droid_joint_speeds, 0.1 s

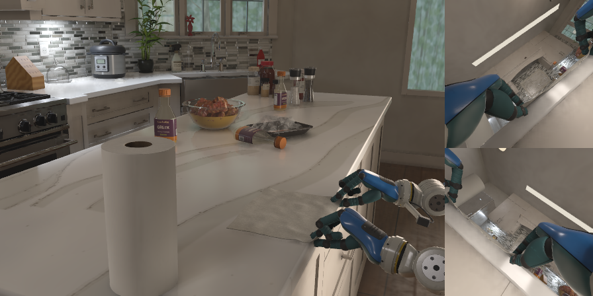R joints -36 11 -23 114 -4 18 2, 396 -107 6, 82 22 -53, 51 14 85, 0, tips 15 39 125, 16 53 126, 7 44 67. L joints -40 -1 -15 114 -41 23 35, 395 115 5, 82 -22 -53, -51 13 -85, 0, tips 15 -40 125, 16 -54 126, 6 -44 69. Torso joints 727. Base. Camera 246 941 402, 38 -89 -25, -92 -40 1

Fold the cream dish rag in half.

[-0.01, 0.01, -0.01, 0.09, -0.01, -0.16, 0.00, 1.00, 0.000, 0.000, 0.000, 0.000, 0.000, 0.000, 0.000, 0.000, 0.000, 0.01, 0.05, -0.03, 0.06, -0.03, -0.11, 0.04, 1.00, 0.000, 0.000, 0.000, 0.000, 0.000, 0.000, 0.000, 0.000, 0.000, 0.000, 0.000, 0.000, 0.00]
